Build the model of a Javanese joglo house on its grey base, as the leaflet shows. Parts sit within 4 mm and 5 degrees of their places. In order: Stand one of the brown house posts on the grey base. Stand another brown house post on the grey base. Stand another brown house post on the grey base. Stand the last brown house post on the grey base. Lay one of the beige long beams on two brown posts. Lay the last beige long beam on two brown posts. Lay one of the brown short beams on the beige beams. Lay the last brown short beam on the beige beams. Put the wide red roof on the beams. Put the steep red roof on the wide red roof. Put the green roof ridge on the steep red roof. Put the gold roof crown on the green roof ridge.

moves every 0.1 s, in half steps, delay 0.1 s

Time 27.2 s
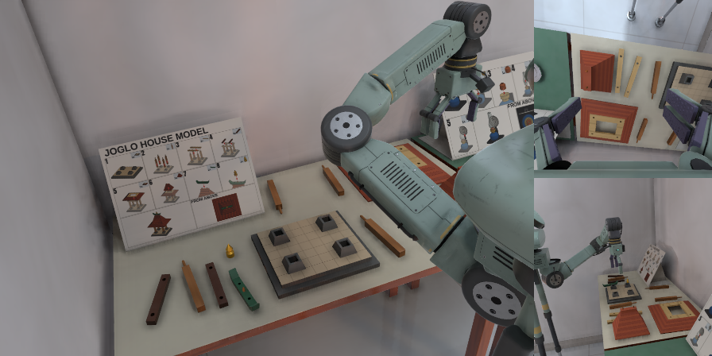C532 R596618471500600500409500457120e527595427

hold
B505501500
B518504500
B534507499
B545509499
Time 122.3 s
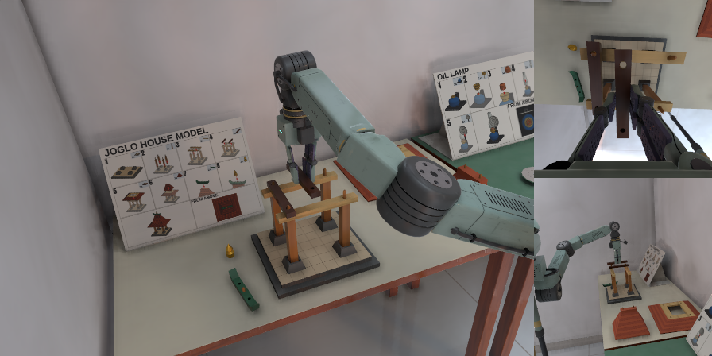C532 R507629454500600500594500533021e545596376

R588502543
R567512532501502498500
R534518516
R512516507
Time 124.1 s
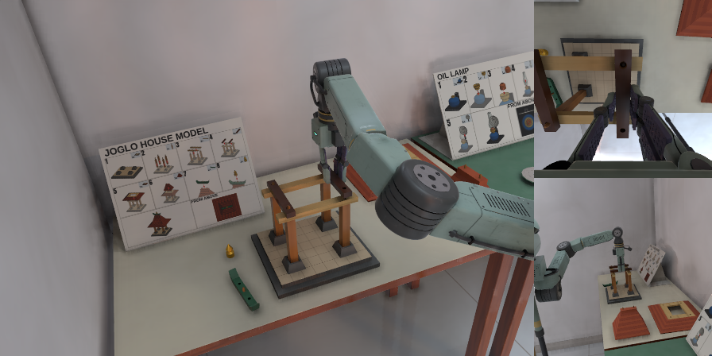C532 R525638462500600500595500530021e544598376

R500516500
R500508500
hold
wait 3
R500502500500502500519
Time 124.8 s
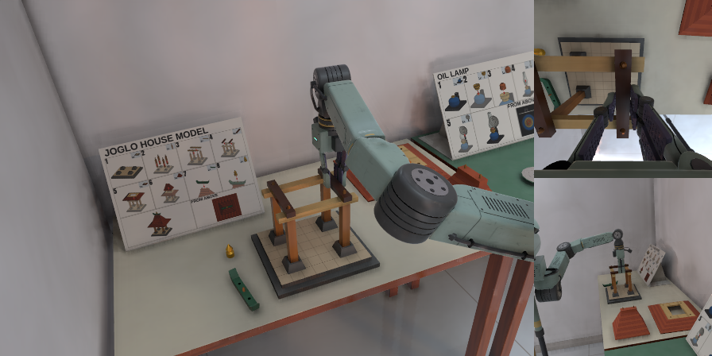C532 R525641462500600501595500530021e544599376

hold
R500502500
hold
hold
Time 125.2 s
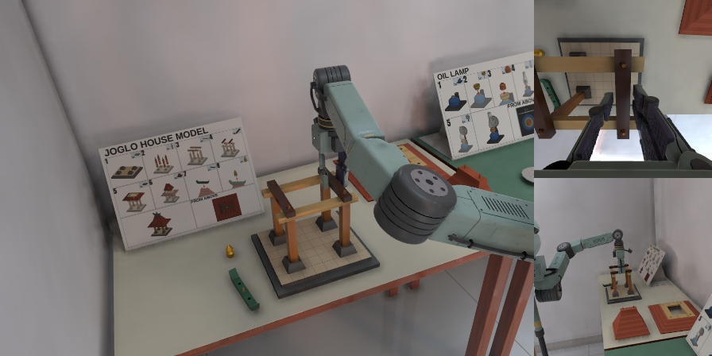C532 R525641462500600500596500529036e544599376

hold
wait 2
R500486500
R503470503
R521450524
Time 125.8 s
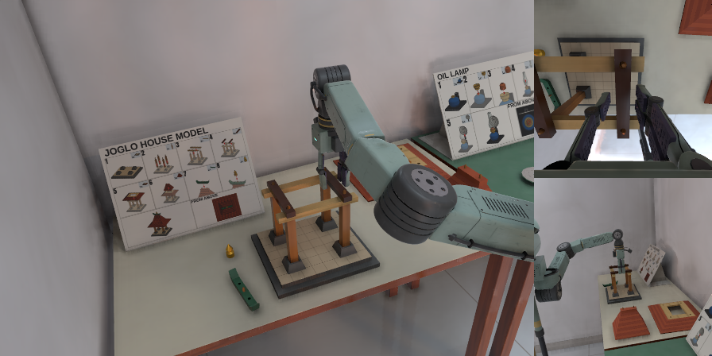C532 R525640462500600501596500529040e544599376

R538442550500504500486
R556460579500516500500
R569486600500530500500
R574506615500546500500
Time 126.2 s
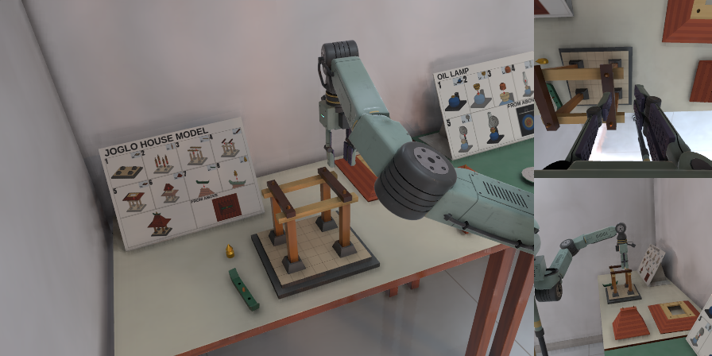C532 R532630472500600501597500525032e546594386

R568516612500558500500
R567524610500566500500
R563532604502570501500
R563540595502568501500
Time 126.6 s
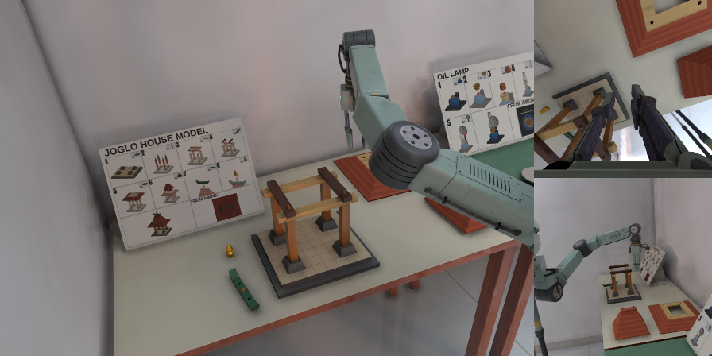C532 R547633496501600500599499484026e549596410

R564546591502566501500
R562554590502568501500
R559560587502568501500
R563564589502570501500
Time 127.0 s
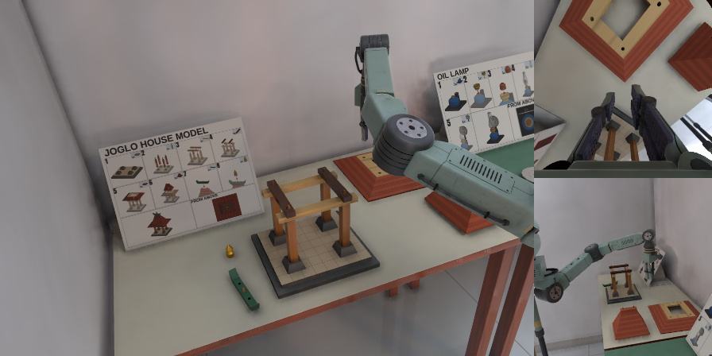C532 R561642516500600499579499439026e555603429

R563564589502568501500
R564566591502560501500
R563572593502550501500
R555568581502534501500
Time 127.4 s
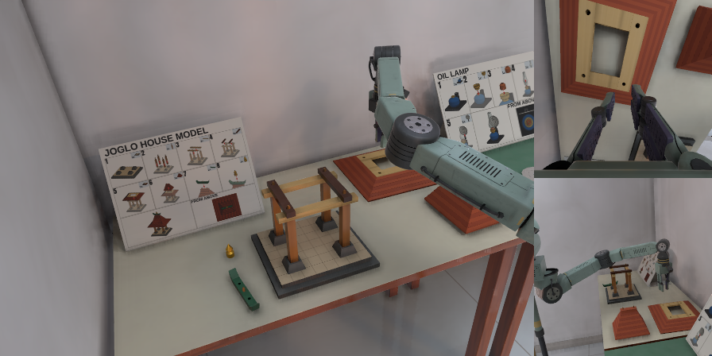C532 R575655535501600499541499409026e567611447

R542558561502516501500
R525542534504506502500
R510528513
R499514502502500501500
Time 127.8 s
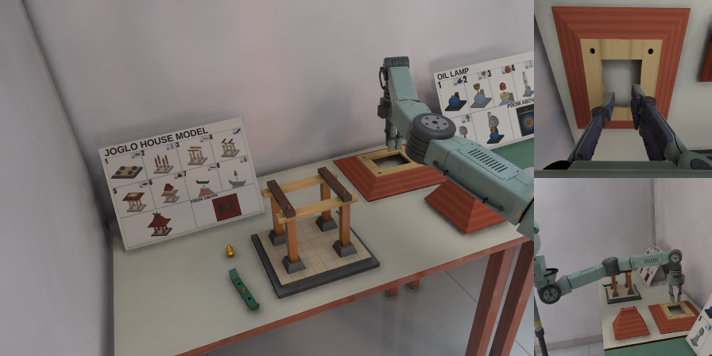C532 R585668548500600499525499403026e580618459

hold
hold
hold
hold
hold
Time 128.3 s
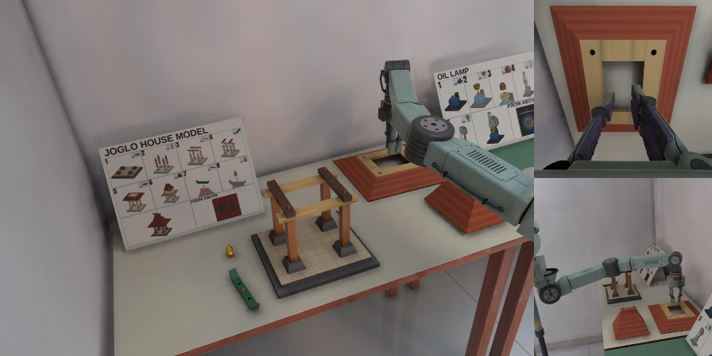C532 R585670549500600500525500403026e579619459

R498514499
R498532499
R499556497
R502568496
R499562497
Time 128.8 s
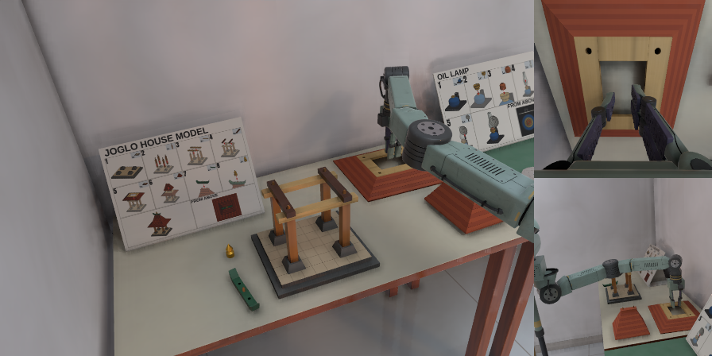C532 R584676548500600500525500403026e578622459

R497546501
R499528502
R500518500500500500526
R500508500
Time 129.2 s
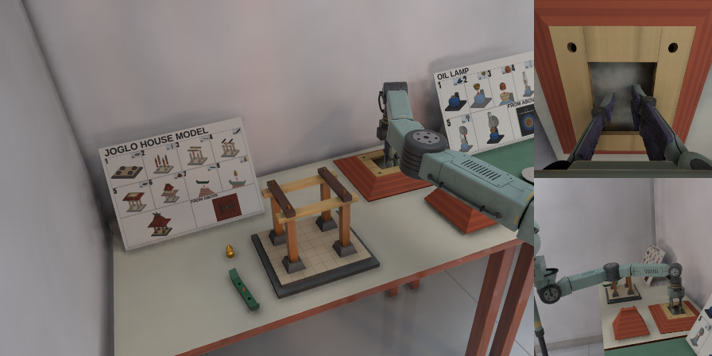C532 R584686548500600500525500403026e576627458

R501504498
hold
hold
hold
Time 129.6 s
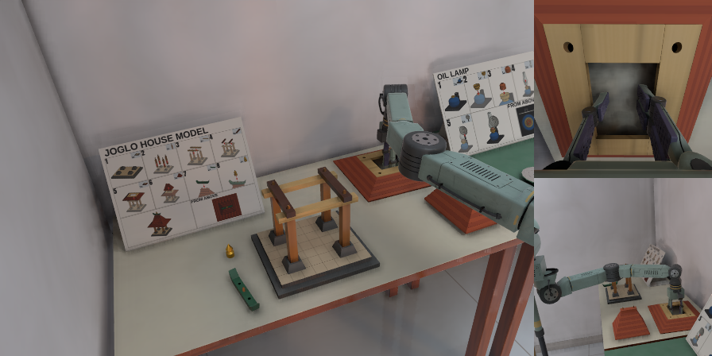C532 R584688548500600500526500403048e576628458

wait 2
R500498500
R500490500
R500478500
R500456500
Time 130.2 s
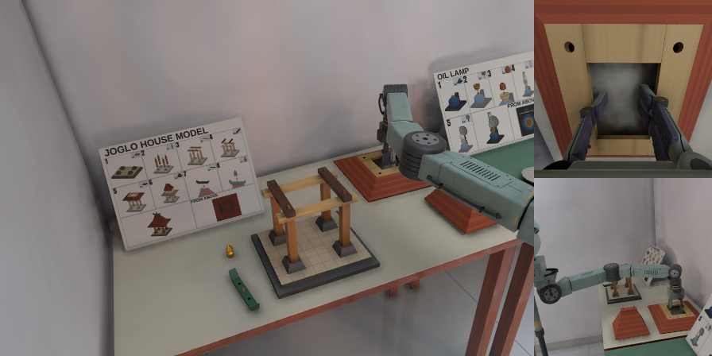C532 R584687548500600500526500403050e576628458

R500442500
R500446500
R500462500
R498480499
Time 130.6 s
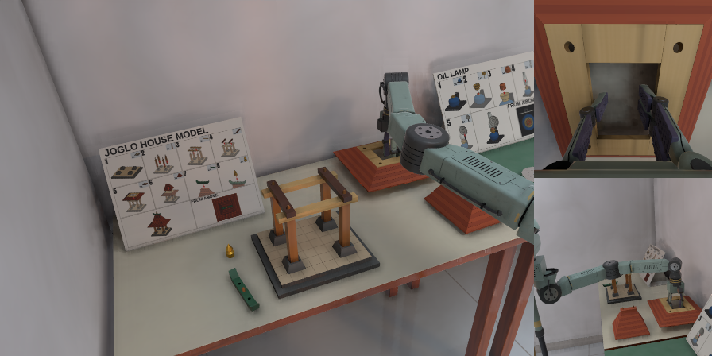C532 R584677548500600500525500403050e577623458

hold
hold
hold
R494484493
R485464483
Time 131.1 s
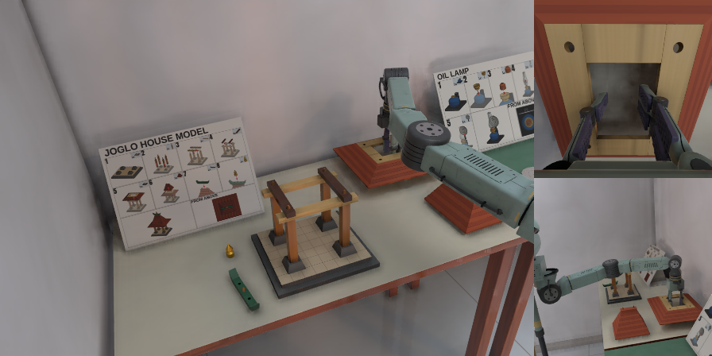C532 R584675548500600500526500403050e577622458

R472436469
R464420455
R460410449500498500500
R462412450
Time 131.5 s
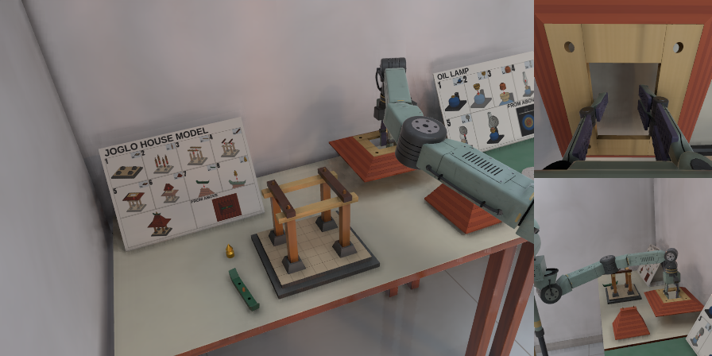C532 R579663542500600500526500403050e571615453

R459410453e473450461
R456410454
R455410451
R453416446498498499500
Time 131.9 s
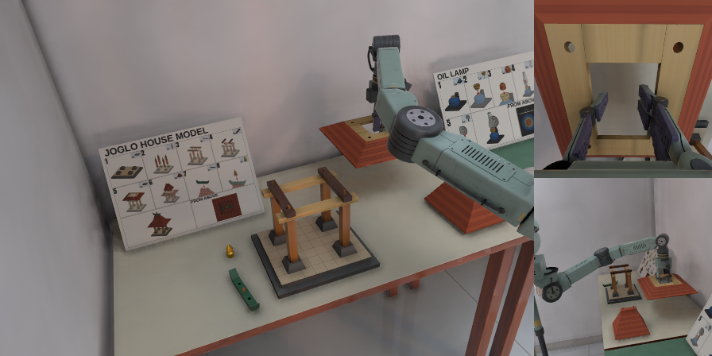C532 R570644532500600501526501404050e565605444

R448420442
R444430436
R438448429
R433464421500498500500
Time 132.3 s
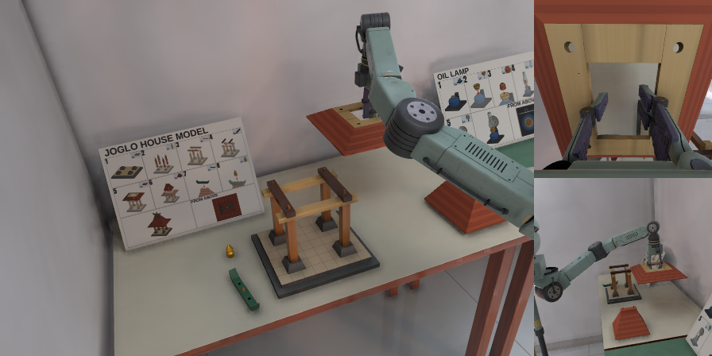C532 R559627519500600500527500404050e560597434

R434478414
R431488409
R429494410
R429498415
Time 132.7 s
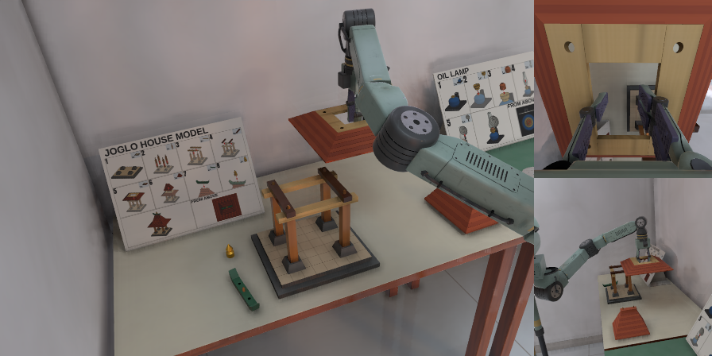C532 R545622501500600501528501404050e551595417

R429498415498498499500
R431498415
R428498412
R426500411
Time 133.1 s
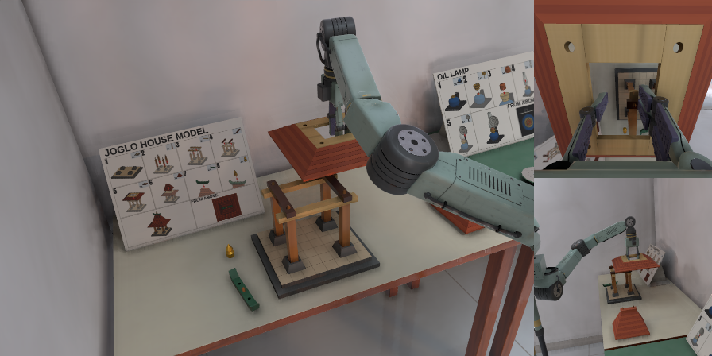C532 R530622483500600501528501404050e546596401

R429506415
R431516420498498499500
R438540429
R450560443e497512440
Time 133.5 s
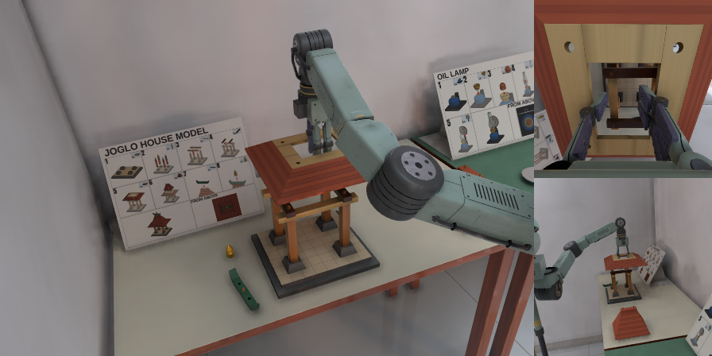C532 R514624464500600500529500404050e543598386

R471566464e497508454
R490554487e497512475
R500536500
R502518501
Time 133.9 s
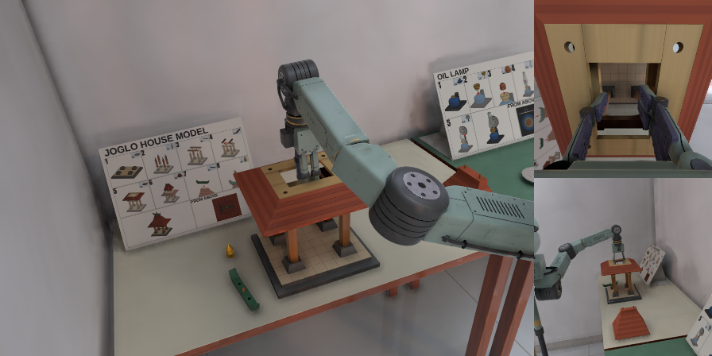C532 R507636456500600500529500404050e542602377

hold
R500500500
hold
hold
hold
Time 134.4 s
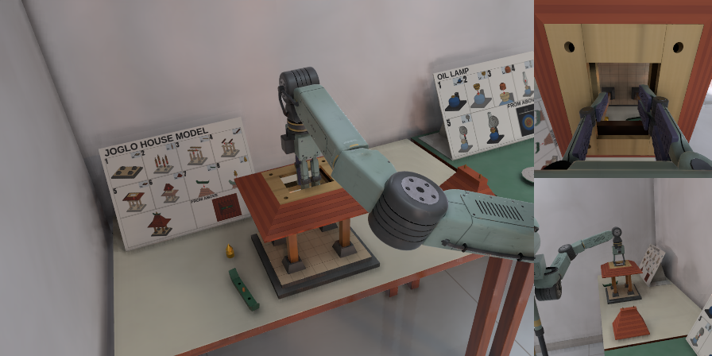C532 R507639456500600500529500404050e542603377

R502504501
R502508501502500501500
R503510499
R504508500500498500500
hold
